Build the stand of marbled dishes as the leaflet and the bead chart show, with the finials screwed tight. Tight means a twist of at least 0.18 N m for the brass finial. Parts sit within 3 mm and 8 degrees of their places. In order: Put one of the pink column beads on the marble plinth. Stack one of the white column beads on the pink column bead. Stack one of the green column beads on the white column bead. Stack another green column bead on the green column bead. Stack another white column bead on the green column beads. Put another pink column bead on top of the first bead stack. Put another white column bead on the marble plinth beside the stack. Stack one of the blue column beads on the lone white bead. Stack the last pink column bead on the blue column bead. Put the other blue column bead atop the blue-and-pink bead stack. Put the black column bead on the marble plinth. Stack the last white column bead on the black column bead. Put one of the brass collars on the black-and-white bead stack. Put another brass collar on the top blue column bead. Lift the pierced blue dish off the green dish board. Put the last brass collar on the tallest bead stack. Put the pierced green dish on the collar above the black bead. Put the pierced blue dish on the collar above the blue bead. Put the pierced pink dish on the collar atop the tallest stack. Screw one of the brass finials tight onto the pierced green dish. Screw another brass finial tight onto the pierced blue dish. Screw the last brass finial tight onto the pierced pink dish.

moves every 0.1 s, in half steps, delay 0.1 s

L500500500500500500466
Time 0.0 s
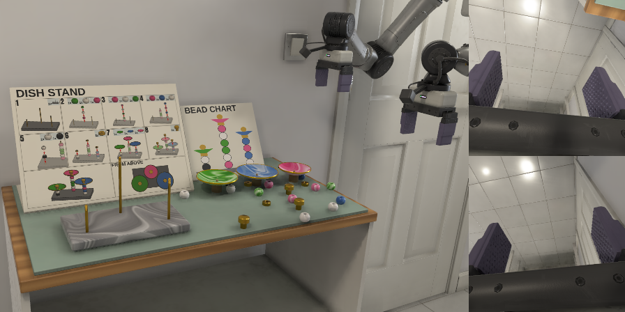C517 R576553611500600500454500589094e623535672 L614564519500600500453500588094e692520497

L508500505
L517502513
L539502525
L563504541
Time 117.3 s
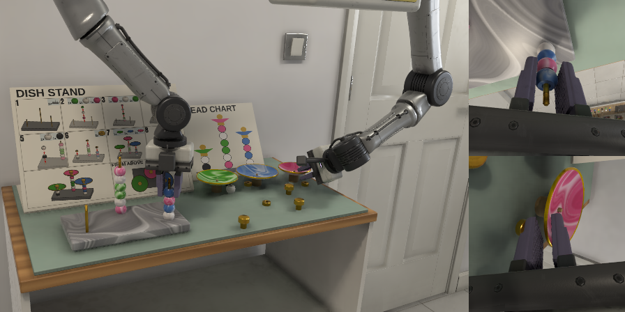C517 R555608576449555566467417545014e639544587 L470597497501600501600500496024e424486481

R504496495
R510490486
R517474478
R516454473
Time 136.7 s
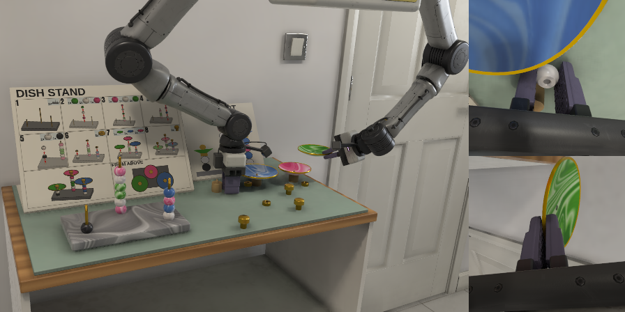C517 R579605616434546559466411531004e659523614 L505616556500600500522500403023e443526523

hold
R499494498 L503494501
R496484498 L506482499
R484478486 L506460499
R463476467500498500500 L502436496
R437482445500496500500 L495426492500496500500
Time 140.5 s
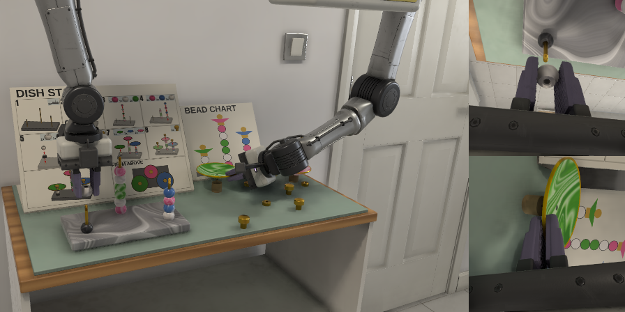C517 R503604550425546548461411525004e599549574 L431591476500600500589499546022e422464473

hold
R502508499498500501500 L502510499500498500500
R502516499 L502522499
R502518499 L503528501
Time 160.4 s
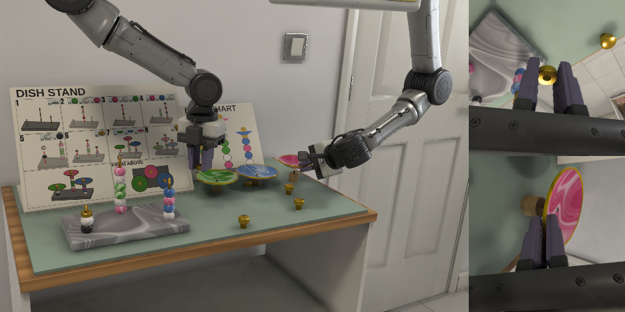C517 R555604577447550568469413540004e639543589 L484586509501600500592500461020e422493493

L431486435500522500500
L450490454500516500500
L469492472500510500500
L485496488
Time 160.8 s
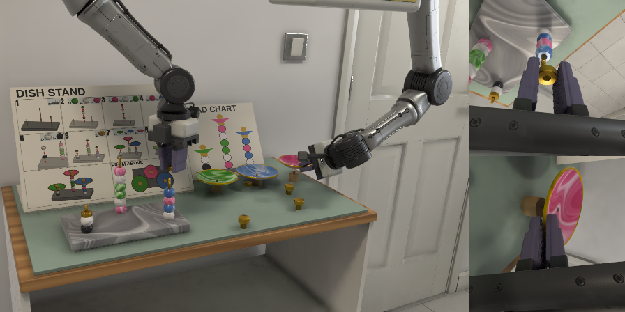C517 R555604577447550568469413540004e639543589 L471583497501600500585499448020e421476480

hold
hold
hold
R501508497495500496500 L501510502
R500514496491500494500 L501520502
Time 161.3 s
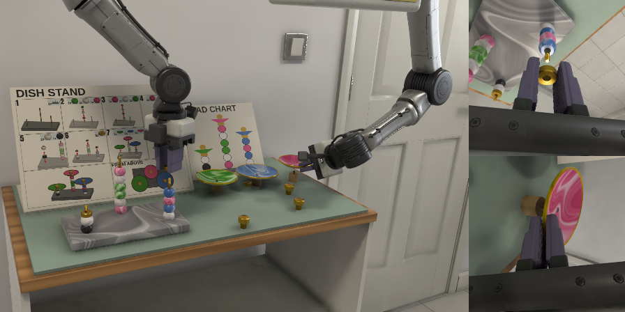C517 R555604577447550568469413540004e639543589 L470583496501600500585499447020e421473479

R501516497492500495500 L502528503
R500516500 L501530502
R500514500 L501530502
R500510500 L498528501
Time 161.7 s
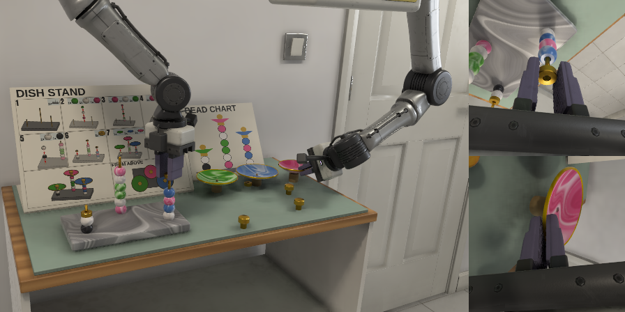C517 R555607577449555566467416543004e639543589 L470588496501600500585499447020e421478481

R500506500 L498524501
L498520501
hold
R500502500499500498500
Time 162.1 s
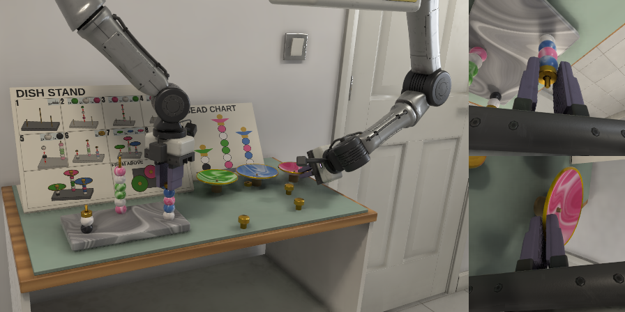C517 R555608577448554566467416543004e638544588 L470593496501600500585499447020e421482484

hold
hold
R500500500500500500514
R500500500500500500510
hold
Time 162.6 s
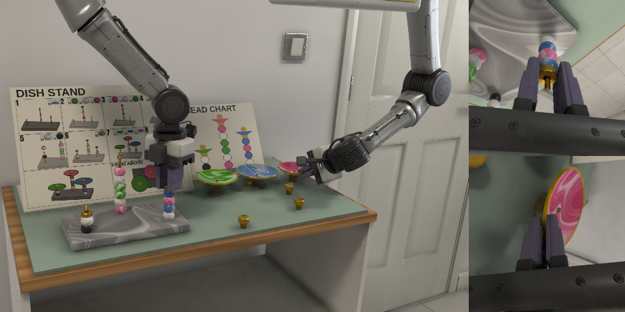C517 R555608577449555566467416543004e638544588 L470593496501600500585499447020e421483484

hold
hold
hold
R500500500
R503494493
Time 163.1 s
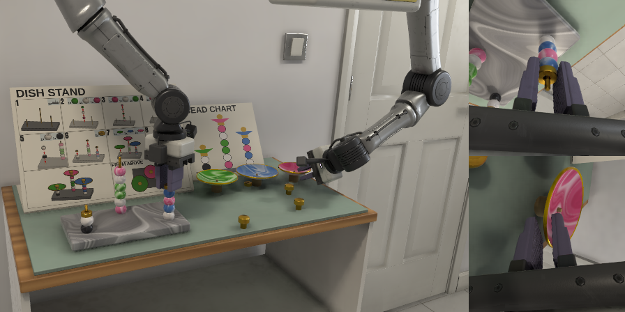C517 R555608577449555566467416543014e638544588 L470593496501600500585499447020e421483484

R508486486
R505478471500502500500
R493474459503506501512
R458476448505510504500
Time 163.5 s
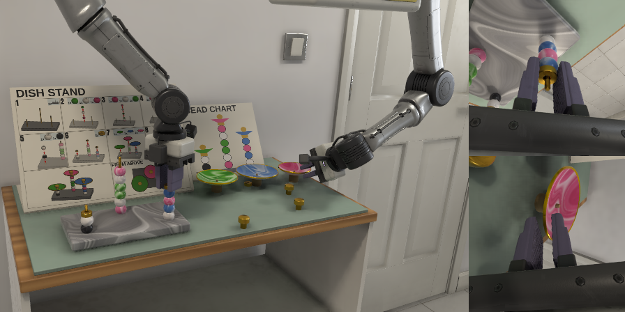C517 R557605572449555567467416544014e640544586 L470593496501600500585499447020e422483484

R425482445508512505500e427528440
R405486446509514506500e407528435 L498500501
R407488450509514506500e405520432
R421494457508514505500
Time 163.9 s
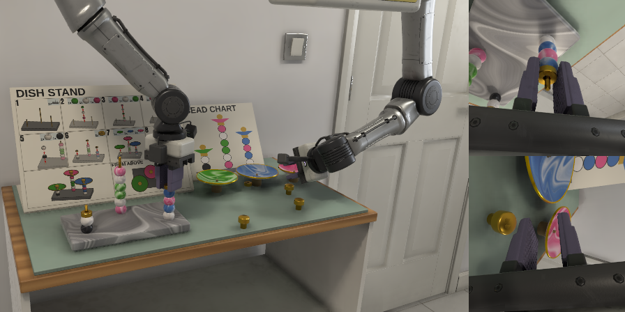C517 R541602561454549574474413542026e627548575 L470593496501600500585499447020e421483484

R439502467507512503500
R465516482506508501500
R489522493504504502500
R498516501
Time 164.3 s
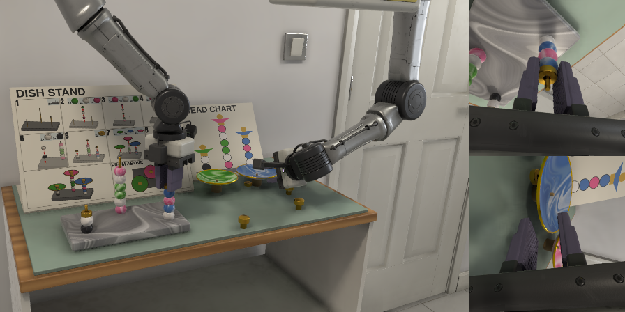C517 R531603555459544579479410539026e612550563 L470593496501600500585499447020e422483484

hold
hold
hold
R498504508
R495508515
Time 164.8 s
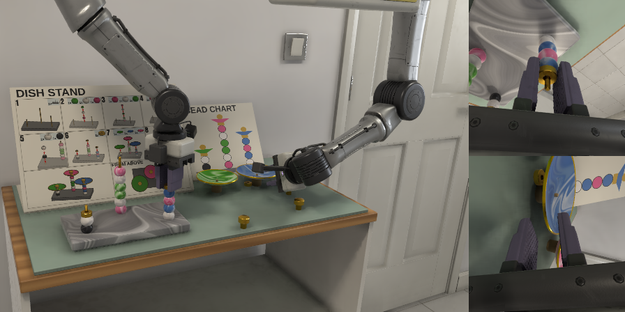C517 R531604555458544580480410539026e611550562 L470593496501600500585499447020e421483484

R490514525
R485516528
R485514526
R491510520
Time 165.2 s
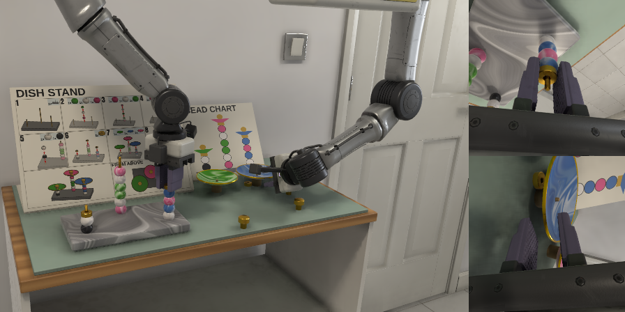C517 R529607560458544580480410539026e609550564 L470593496501600500585499447020e422483484

hold
hold
R500500500
R500500500500500500474 L499500503500502500520
hold
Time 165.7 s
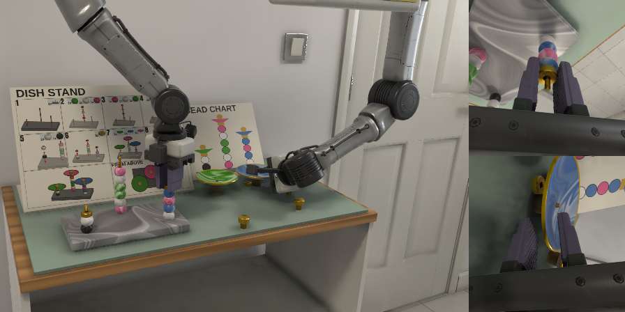C517 R528608562458544580480410539026e608550565 L470593496501600500585499447020e421483484

hold
hold
hold
L501500497
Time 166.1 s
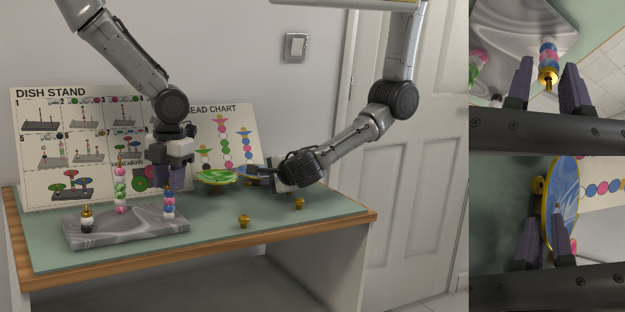C517 R528608562458544580480410539010e608550565 L470593497501600500585499447036e421483484

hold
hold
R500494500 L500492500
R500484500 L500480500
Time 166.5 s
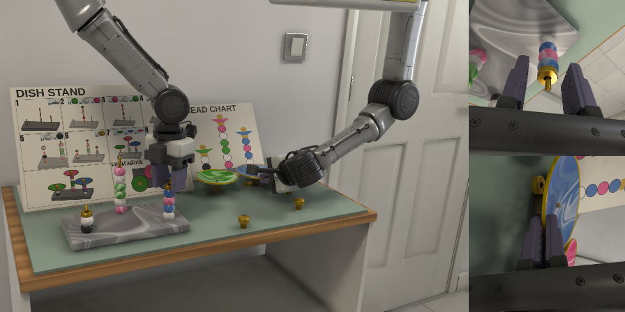C517 R528608562458544580480410539004e608550565 L470593496501600500584499447040e421483484

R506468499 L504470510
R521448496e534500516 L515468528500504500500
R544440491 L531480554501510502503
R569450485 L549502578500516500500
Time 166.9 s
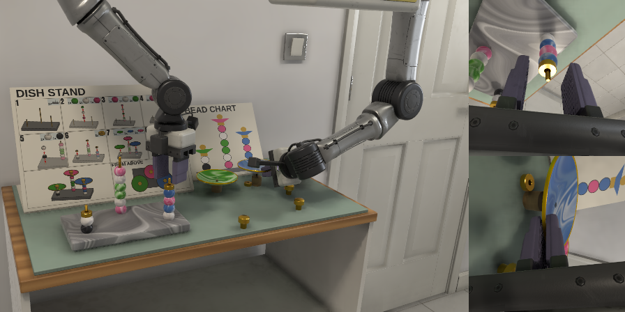C517 R529602562458544579479410539006e612550567 L471588499501600500584499446040e421480482

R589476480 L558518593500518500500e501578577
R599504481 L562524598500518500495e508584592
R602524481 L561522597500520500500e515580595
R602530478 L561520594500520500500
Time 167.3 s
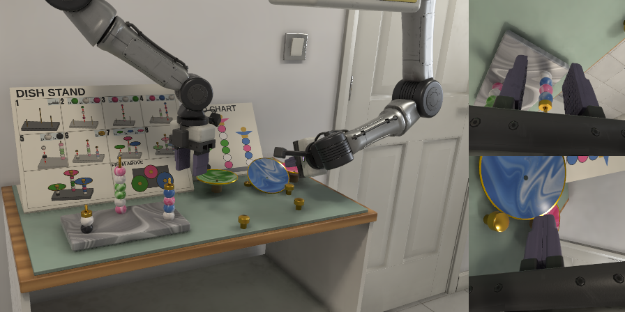C517 R546596559458544579479410539000e627548569 L482590517501600500577500436043e421493496

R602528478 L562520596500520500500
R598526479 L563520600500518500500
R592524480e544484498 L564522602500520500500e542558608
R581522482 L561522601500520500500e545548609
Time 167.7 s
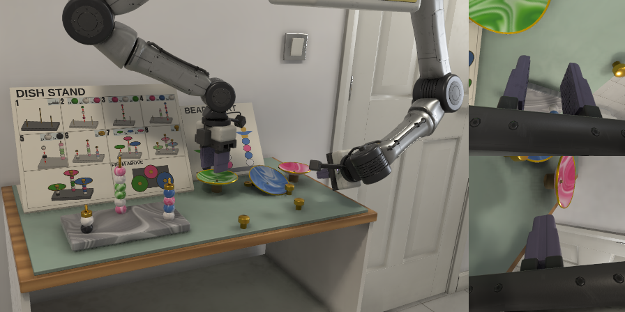C517 R567602554458544579480410539000e640545568 L495594537501600500567499426038e427508516

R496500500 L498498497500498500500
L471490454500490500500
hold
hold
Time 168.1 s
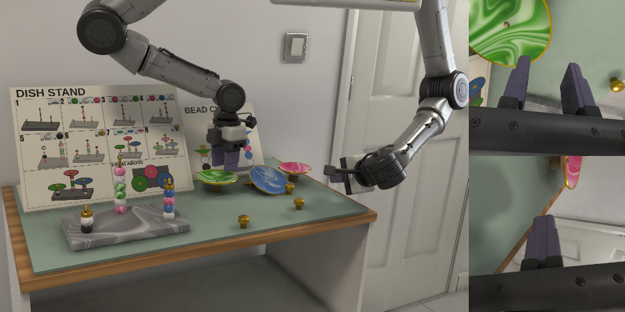C517 R571603553458544579480410539000e641544568 L498595541500600499565499424038e429511521

hold
R484498505490500499526
R479496516479500497500
R474496526469500496500
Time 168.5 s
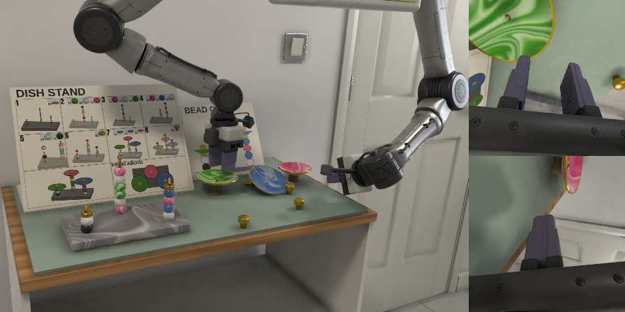C517 R570603553458546578479411541000e642544569 L498595542500600500565500424038e429511521

R469494526464500495500
R464492530461500494500
R464492530461500494500
R465494527461500494500
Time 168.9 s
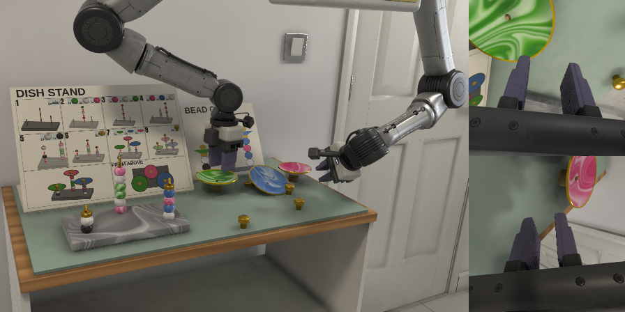C517 R564602559461565565476425561025e644543576 L498595542501600500565500424038e429511521

R465494527461500494500
R466494528461500494500e488498545
R466494528461502494500e485500547
R465494527461502494500e484498546
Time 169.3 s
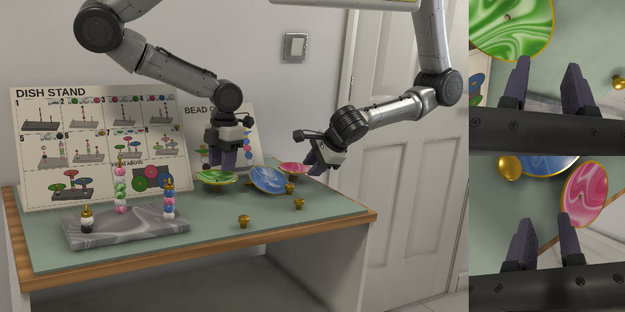C517 R557601564464583544473446580026e643543584 L498595542501600500565500424038e429511521

R467494526461500494500
R468492527461500494500
R468492527460500492500 L500500500
R467490526460500492500
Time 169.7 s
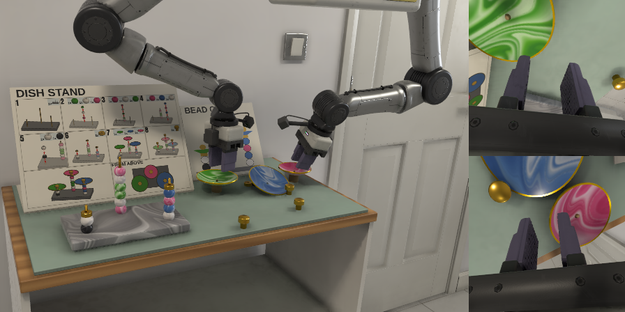C517 R550599570469593519472472592026e639542593 L498595542500600500565500424038e429511521

R464488525459500495500
R465488527459500495500
R467488526461500494500
R468488525461502494500
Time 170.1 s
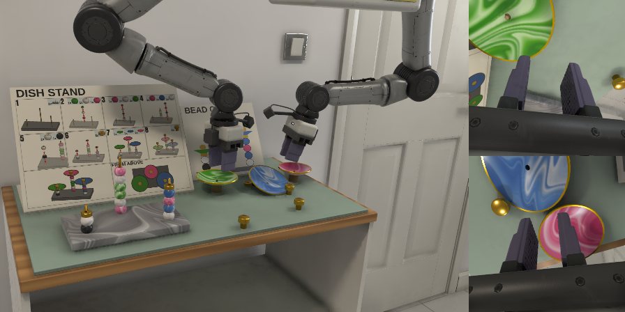C517 R543597575473596491471501596026e634541602 L498595542500600500565500424038e429511521

R472488520461502494500
R477492517461500494500
R481496512461500494500
R482504513461500494500
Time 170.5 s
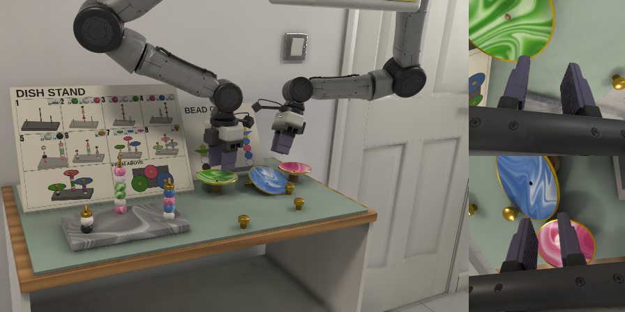C517 R537595580477591465473528592026e628539610 L498595542500600500565500424038e429511521

R481512514462500493500
R481522512461500494500
R487530506462500496500
R495532503466502495500
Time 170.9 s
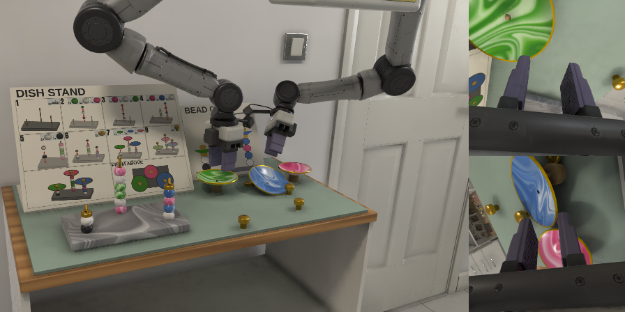C517 R533597582481579441475554580026e621539613 L498595542500600500565500424038e429511521

R497526499473502495500
R499516498
hold
R502500499500500500500
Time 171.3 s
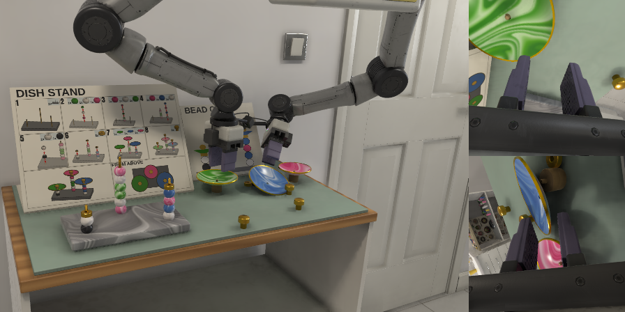C517 R532603582482567428477569569026e617541611 L498595542500600500565500424038e429511521

R500500500
R500500500
hold
R500504496
R497510488500498500500
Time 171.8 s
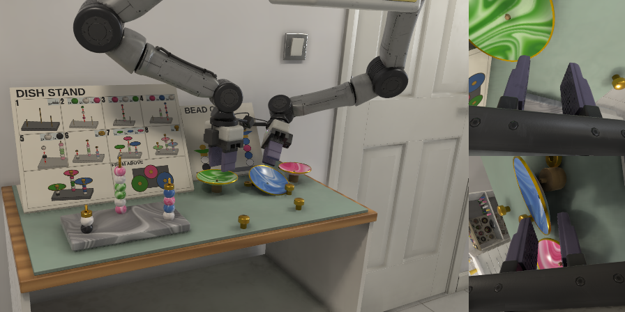C517 R532603582482567428477569569026e617541611 L498595542501600500565500424038e429511521

R493520478
R493526474
R495522477
R497514483
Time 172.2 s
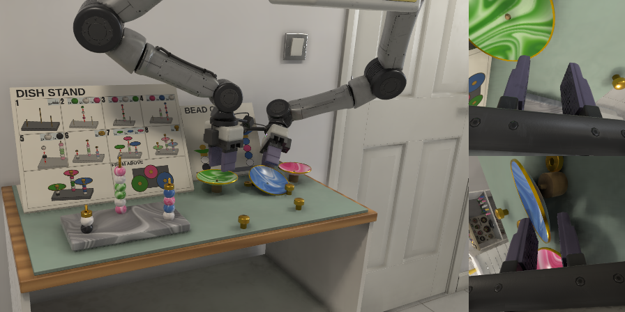C517 R531606579483567427476569569026e614542608 L498595542500600500565500424038e429511521

R497506492
hold
hold
R500500500500500500474
hold
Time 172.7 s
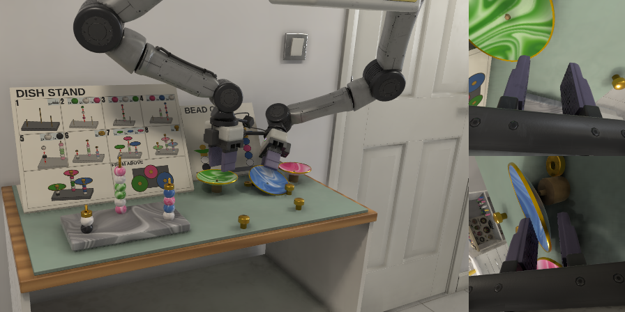C517 R531608576483567427476569569026e613543607 L498595542501600500565500424038e429511521

hold
hold
hold
hold
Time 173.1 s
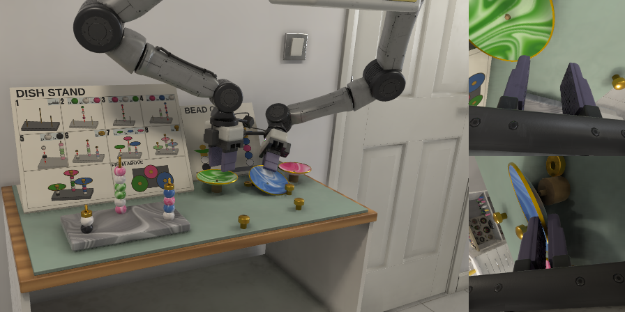C517 R531608576483567427476569569004e613543607 L498595542501600500565500424038e429511521

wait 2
R497498502
R490492504
R487486506
R486480504
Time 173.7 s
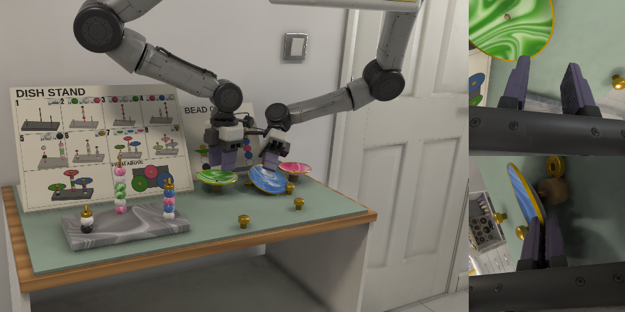C517 R530608577483567427476569569004e613543607 L498595542501600500565500424038e429511521

R489470502
R496458498499502498500
R510448494495504496500
R526442489491506494500
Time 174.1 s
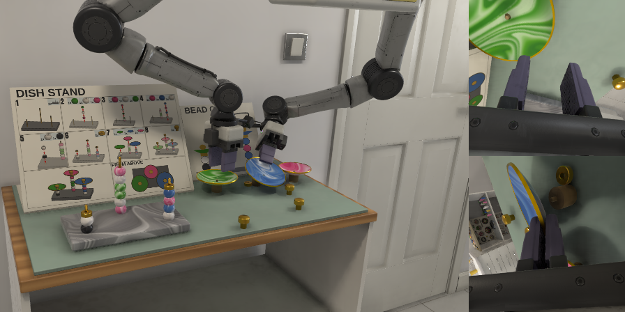C517 R528601577483567427477569569004e613542609 L498595542500600500565500424038e429511521

R541448486485510491500
R556464488480516487500
R569480490476520484500e573490496
R577488487473520484500
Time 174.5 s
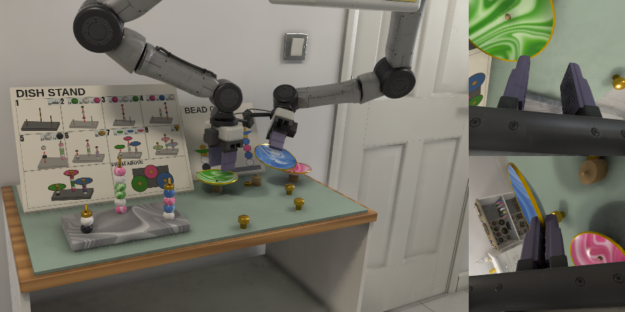C517 R535591575482561423487576563004e624540609 L498595542501600500565500424038e429511521

R583500486475518483500
R588514485479516485500
R587524488484514489500
R581530487485512491500
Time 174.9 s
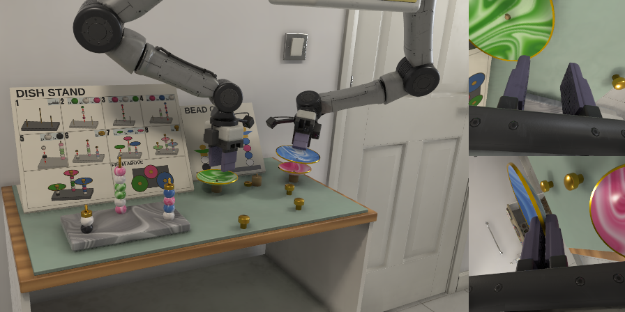C517 R552591572477550416504586550004e640537607 L498595542501600500565499424038e429511521

R564528488489510493500
R544520491492506495500
R523510495496502498500
R509504499
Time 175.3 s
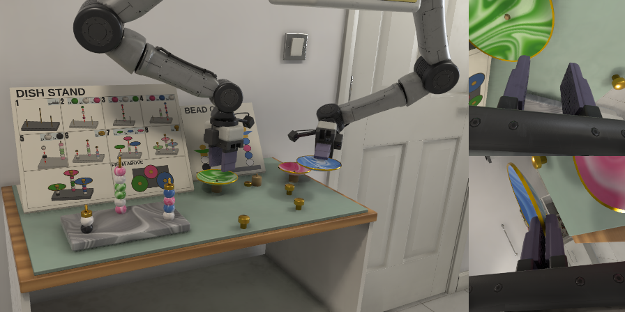C517 R566596570473544414512590542004e650535603 L498595542501600500565499424038e429511521

hold
hold
hold
L506502510500502500500
L514504522500504500500
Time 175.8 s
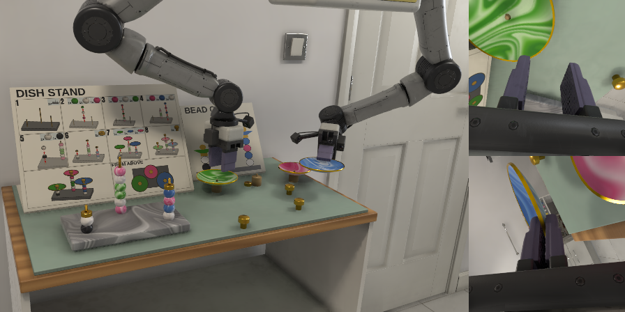C517 R567597570474544414513590542004e650535602 L498595542501600500565500424038e429511521

L526510545500508500500
L535516563500512500500
L546520585500516500500
L553522592500518500500
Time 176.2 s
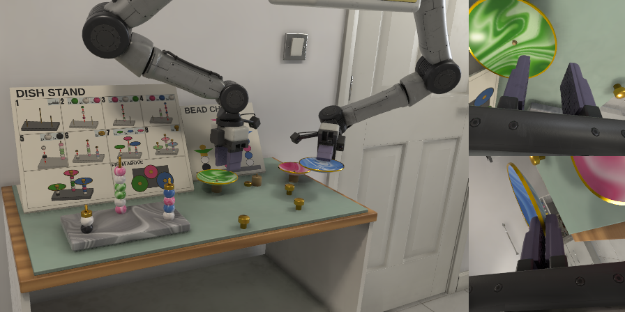C517 R567597570474544414513590542004e650535602 L503598550500600500560499420038e433515529

L549524585500518500500e549522585
L537526567500516500500e544516569
L521528537500512500500
L510526512
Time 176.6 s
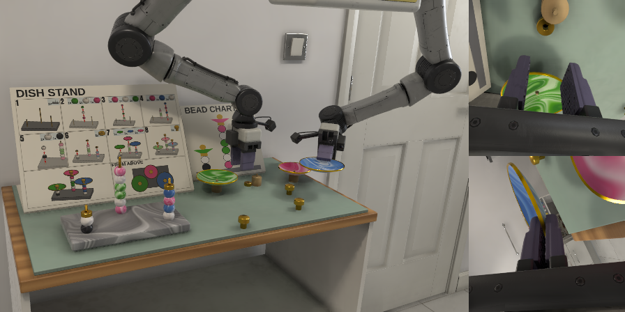C517 R567597570474544414513590542004e650535602 L512603567500600499550499413038e443520546

L503516501500502500500
hold
hold
hold
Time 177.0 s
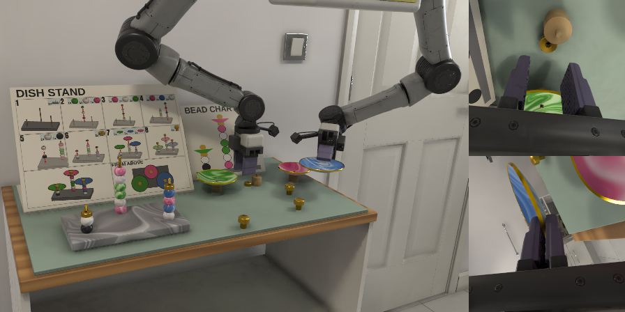C517 R567597570474544414513590542004e650535602 L514606569500600499547499412038e445521548

L500510500
L500522500
L503538501
L503546501500502500500
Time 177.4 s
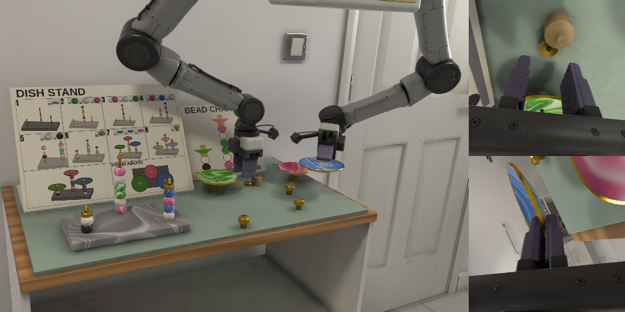C517 R567597570474544414513590542004e650535602 L514608569500600500547499412038e446522548

L503540501
L501526502
L500512500
L500504500
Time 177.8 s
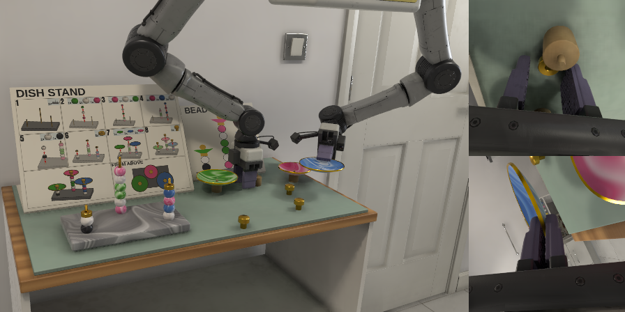C517 R567597570474544414513590542004e650535602 L514617569500600499547499412038e449525547

hold
L500500500500500500462
L500500500
hold
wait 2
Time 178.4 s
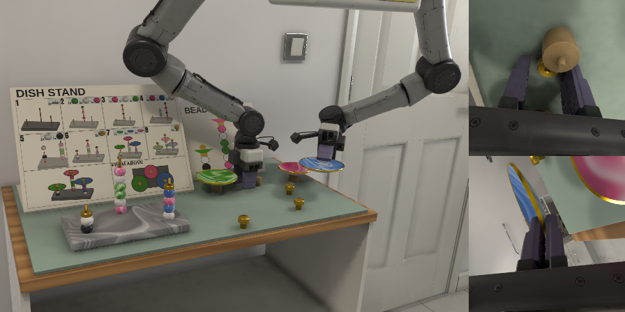C517 R567597570474544414513590542004e650535602 L514617569500600499547499412037e450526547

hold
hold
hold
hold
L493490497
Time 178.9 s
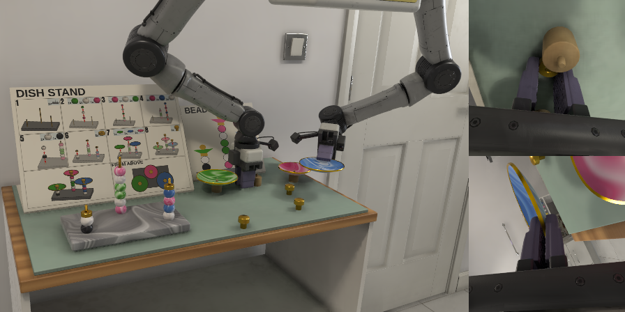C517 R567597570474544414513590542004e650535602 L514617569500600499547499412021e450526547

L490476495
L490448495e472474501
L496424498e468468506
L493418497e466466502
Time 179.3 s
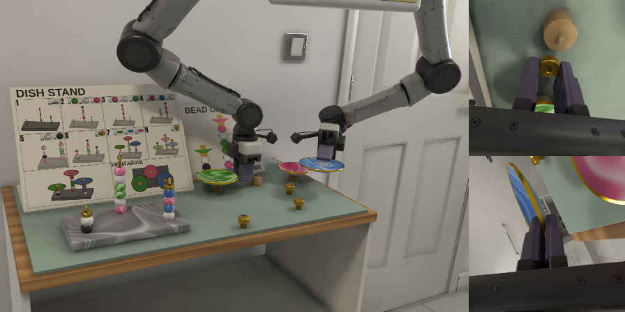C517 R567597570474544414513590542004e650535602 L513609568500600500547500412021e446523547

L491430489500498500500e468472494
L482452478500488500500
L471474469500478500500
L456482452500468500500
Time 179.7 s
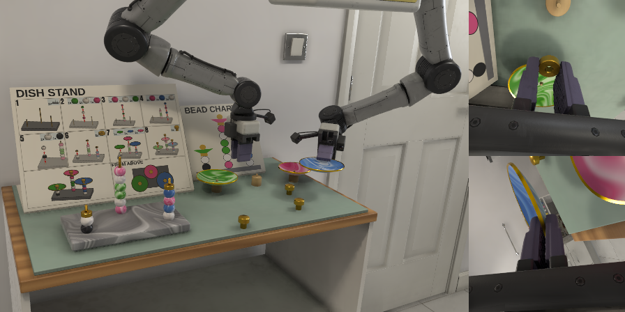C517 R567597570474544414513590542004e650535602 L510596565500600500551500414021e439517545

L445482442500464500500
L439480437498460501500
L438480439500460500500
L438482439500462500500e462456417
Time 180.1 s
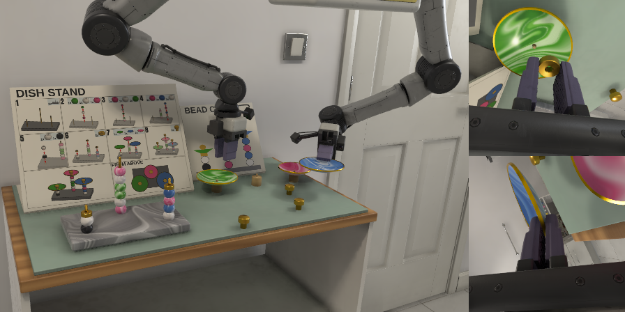C517 R567597570474544414513590542004e650535602 L498592553500600500572500431021e431512529

L438484439500462500500e466450420
L438482439500460500500e471448419
L440480438500460500500
L441480440500462500500
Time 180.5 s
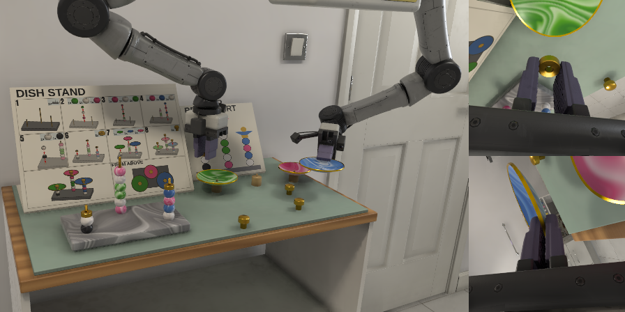C517 R567597570474544414513590542004e650534602 L486589541500600500589500454021e424502512

L443480443500462500500
L443480443500460500500
L443478439500460500500
L440478438500462500500
